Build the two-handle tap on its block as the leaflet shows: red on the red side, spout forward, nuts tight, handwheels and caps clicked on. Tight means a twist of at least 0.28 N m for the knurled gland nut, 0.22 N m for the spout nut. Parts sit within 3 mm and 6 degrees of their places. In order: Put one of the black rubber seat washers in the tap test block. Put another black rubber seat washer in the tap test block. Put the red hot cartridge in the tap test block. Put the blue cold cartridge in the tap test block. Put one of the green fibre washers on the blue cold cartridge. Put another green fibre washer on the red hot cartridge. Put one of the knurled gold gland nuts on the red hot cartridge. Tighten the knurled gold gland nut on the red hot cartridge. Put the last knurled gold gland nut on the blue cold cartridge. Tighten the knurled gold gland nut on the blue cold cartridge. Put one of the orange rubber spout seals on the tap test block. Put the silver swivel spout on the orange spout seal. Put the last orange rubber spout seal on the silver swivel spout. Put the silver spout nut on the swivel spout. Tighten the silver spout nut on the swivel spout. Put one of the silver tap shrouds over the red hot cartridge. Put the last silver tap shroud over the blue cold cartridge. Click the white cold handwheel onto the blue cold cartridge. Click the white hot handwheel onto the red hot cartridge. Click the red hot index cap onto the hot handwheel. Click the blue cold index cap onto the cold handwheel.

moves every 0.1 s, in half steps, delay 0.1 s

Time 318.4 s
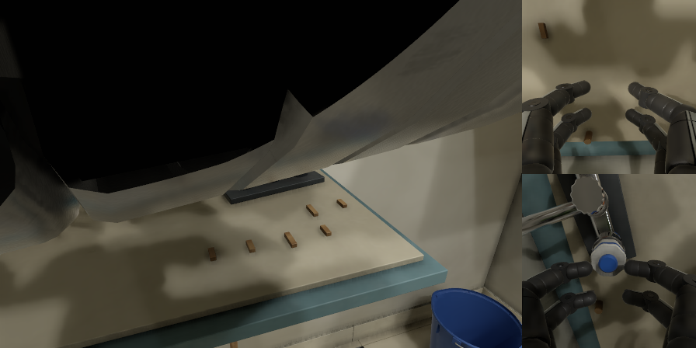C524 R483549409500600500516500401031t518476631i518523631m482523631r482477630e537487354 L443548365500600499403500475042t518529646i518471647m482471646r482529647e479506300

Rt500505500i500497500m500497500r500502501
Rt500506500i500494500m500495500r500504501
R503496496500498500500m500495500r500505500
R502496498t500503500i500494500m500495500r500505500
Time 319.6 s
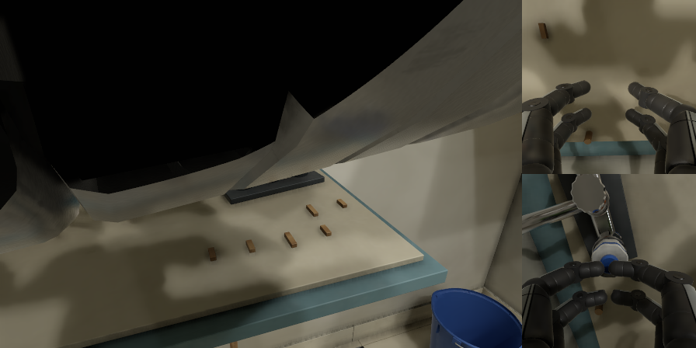C524 R483550410500600500516500401002t518489631i518507630m482509631r482491631e537487354 L443548365500600499403500475042t518529646i518471647m482471646r482529647e479506300

R505524497
R505524497t500503501
hold
hold
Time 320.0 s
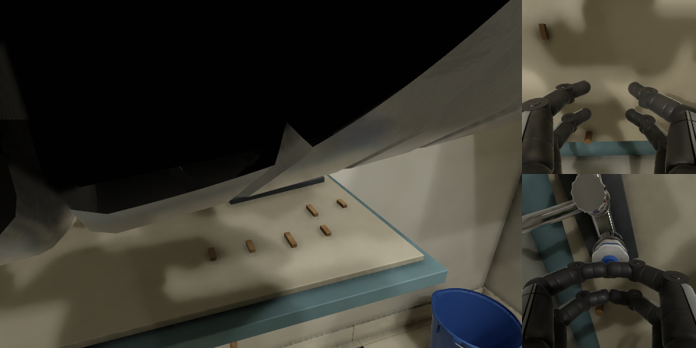C524 R483551410500600501516501401000t518492629i518505629m482506632r482493632e537487354 L443548365500600499403500475042t518529646i518471647m482471646r482529647e479506300

Rt500503502
R507522493t500497502i500506502m500504499r500496499
R507512493t500490502i500513502m500510499r500491499
R507502495t500481502i500521502m500515499r500486499
R507492497t500478505i500524503m500513500r500487500
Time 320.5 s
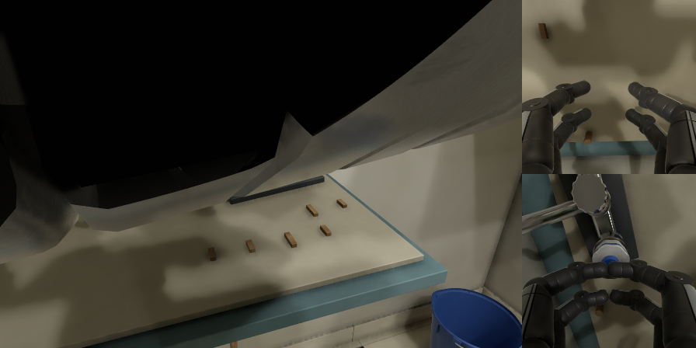C524 R483551410500600500516500401000t518491628i518508628m482510631r482490631e537487354 L443548365500600499403500475042t518529646i518471647m482471646r482529647e479506300

R505484497t500484503i500520502
R503482496t500499500i500504501m500504500r500496500
R503486494t500505498i500495500
hold
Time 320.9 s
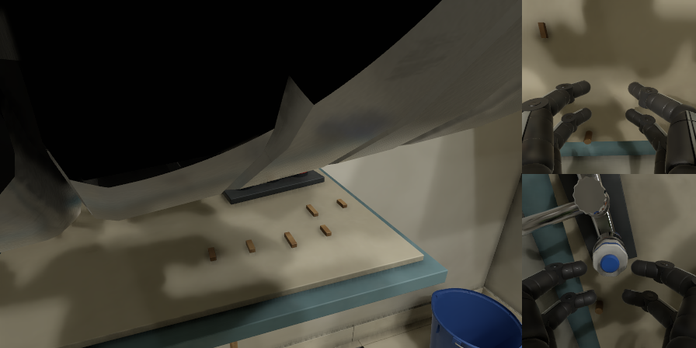C524 R483549410500600500516500401043t518471632i518531631m482522631r482477631e537487354 L443548365500600499403500475042t518529646i518471647m482471646r482529647e479506300

Ri500495500
Rt500501500
hold
R504498499
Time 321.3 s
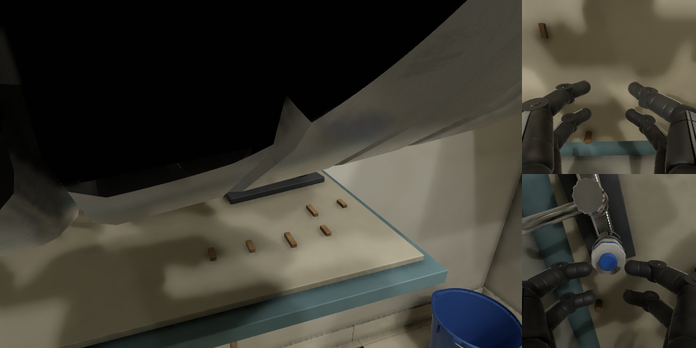C524 R483548409500600500516500401031t518476630i518524631m482523631r482477631e537487354 L443548365500600499403500475042t518529646i518471647m482471646r482529647e479506300

hold
R507496497
hold
hold
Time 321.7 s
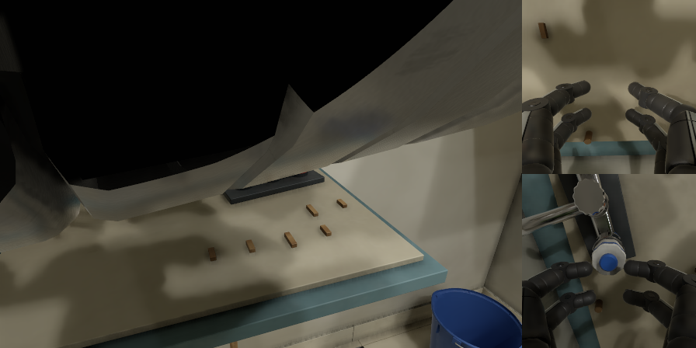C524 R484548409500600500516500401031t518476630i518523631m482523631r482477631e537487354 L443548365500600499403500475042t518529646i518471647m482471646r482529647e479506300

hold
R504502499
R504508499
R502512498
R500512498
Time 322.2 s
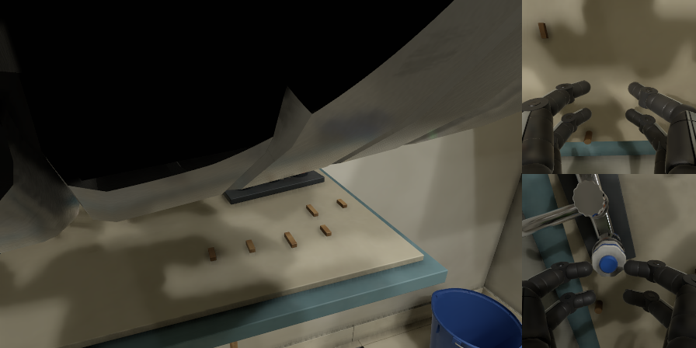C524 R484549409500600500516500401031t518476630i518523631m482523631r482477631e538487354 L443548365500600499403500475042t518529646i518471647m482471646r482529647e479506300

R500510498
R500508498
R502506498
hold
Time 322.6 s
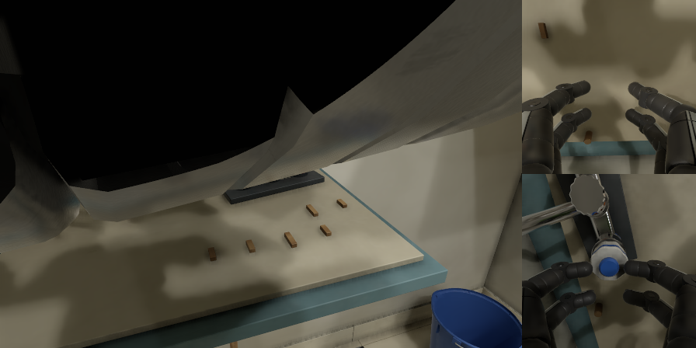C524 R483551410500600500516499401031t518476630i518523631m482523631r482477631e537488354 L443548365500600499403500475042t518529646i518471647m482471646r482529647e479506300

hold
Rt500502500i500497500m500497500r500503500
Rt500508500i500491500m500491500r500509500
R505498497t500511500i500489500m500489500r500511500
Rt500501499i500497498m500497498r500503498
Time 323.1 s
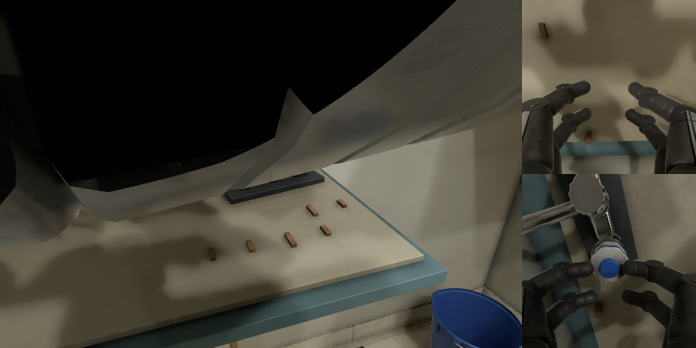C524 R483552410500600500516500401024t518479631i518520631m482520631r482480631e537488354 L443548365500600499403500475042t518529646i518471647m482471646r482529647e479506300

R503498496t500502497i500492495m500493495r500507495
R503498496t500500498i500496497m500499498r500501498
Rt500502499i500496498m500498499r500503499
Rt500503500i500495499m500498501
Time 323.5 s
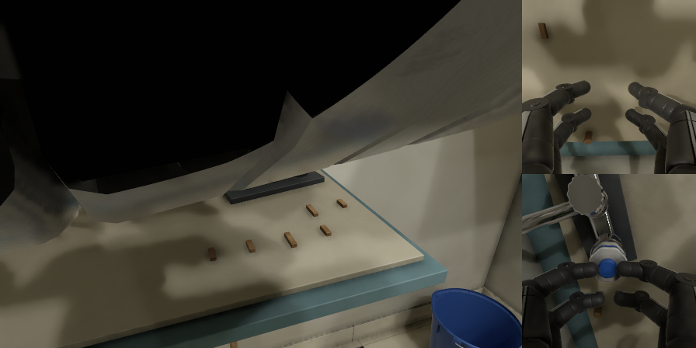C524 R484552409500600500516500401016t518483629i518515629m482512628r482488628e537488354 L443548365500600499403500475042t518529646i518471647m482471646r482529647e479506300

Rt500504499i500494498m500497499r500503499
Rt500505499i500492497m500496499r500504499
Rt500506498i500491496m500496498r500505499
Rt500507498i500489496m500496499r500504499
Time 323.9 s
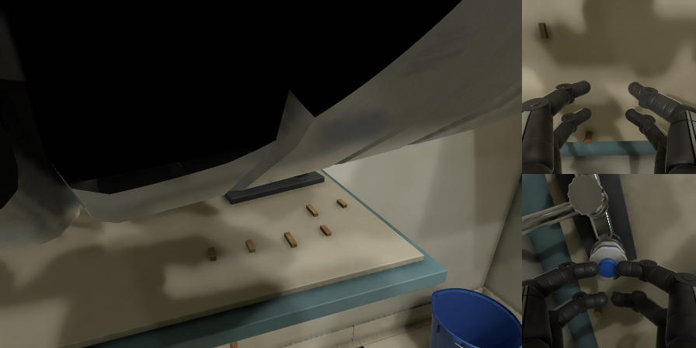C524 R484551409500600500516500401016t518483630i518515630m482509627r482491627e537488354 L443548365500600499403500475042t518529646i518471647m482471646r482529647e479506300

Rt500508497i500488495m500496499r500504499
Ri500487494m500496499r500504499
Rt500509496i500486493m500496498r500504498
R502500498t500509495i500485492m500495497r500505497
R502498498t500510495
R503494496t500510494i500484491m500494496r500506496
R503492496i500483490m500493496r500507496
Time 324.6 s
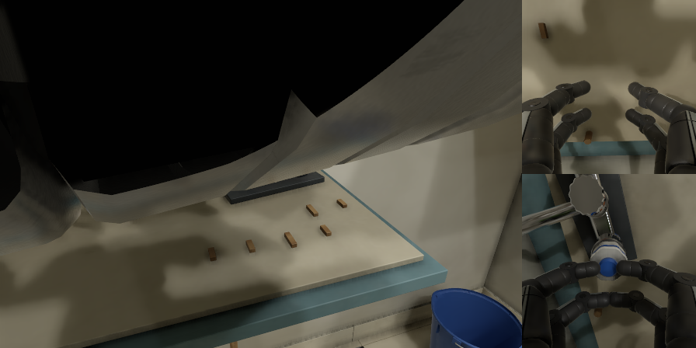C524 R484551409500600500516500401015t518484631i518515631m482506627r482494627e537488354 L443548365500600499403500475042t518529646i518471647m482471646r482529647e479506300

Ri500484491m500494497r500505497
Rt500509495i500486492m500496498r500504498
Rt500508495i500487492m500497498r500503498
Ri500488493m500498499r500502499
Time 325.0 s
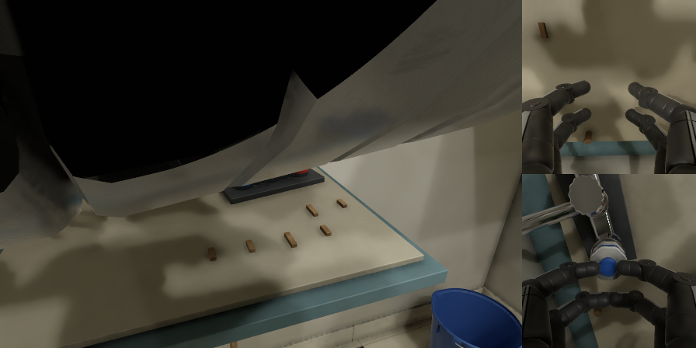C524 R484551409500600500516500401015t518484632i518515632m482506627r482494627e537488353 L443548365500600499403500475042t518529646i518471647m482471646r482529647e479506300

R502494498t500507496i500490494m500499500r500501500
R502492498t500506496r500501500
R502496498m500499500r500500499
Ri500491495m500500499r500500499
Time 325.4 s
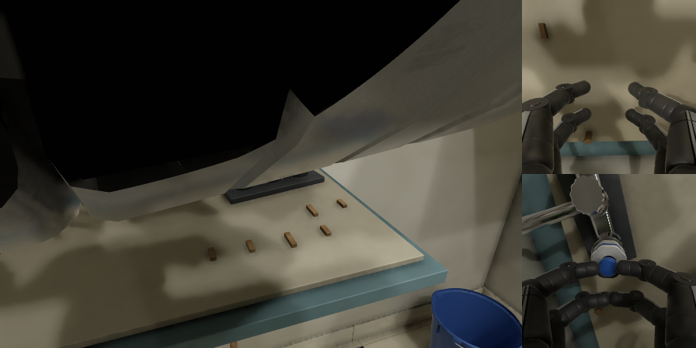C524 R483550409500600500516500401015t518484631i518515632m482507628r482493628e537488354 L443548365500600499403500475042t518529646i518471647m482471646r482529647e479506300

hold
Rt500507496i500490494m500499499r500502499
Ri500488493m500497499r500503499
Rt500508495m500496498r500504498
R505496497i500487493
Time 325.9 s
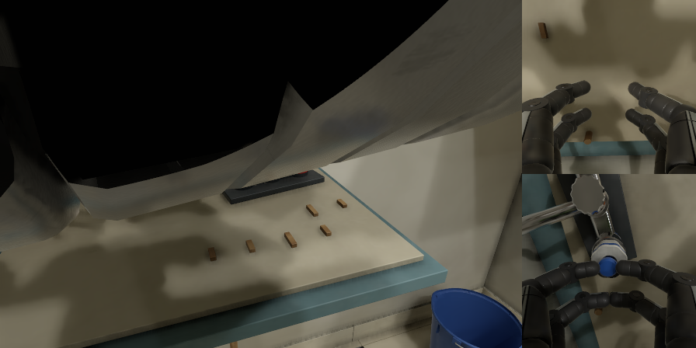C524 R483550409500600500516500401015t518484631i518515631m482507627r482494627e537487354 L443548365500600499403500475042t518529646i518471647m482471646r482529647e479506300

R505492497i500488493m500497499r500503499
R504488499m500498499r500502499
R504486499
R504486499t500507496
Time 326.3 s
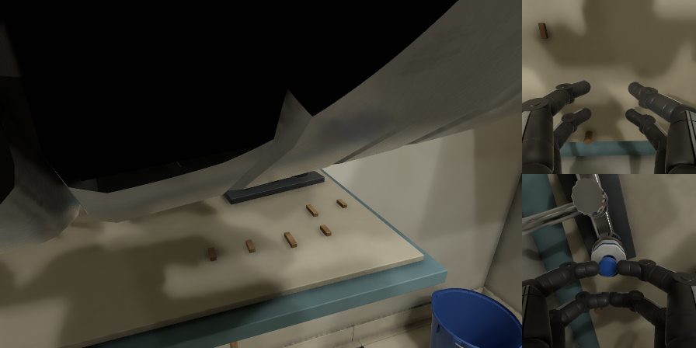C524 R484548409500600500516500401015t518484631i518515631m482506627r482494627e537487354 L443548365500600499403500475042t518529646i518471647m482471646r482529647e479506300

R505490497i500489494
R503492496
R502496498
hold
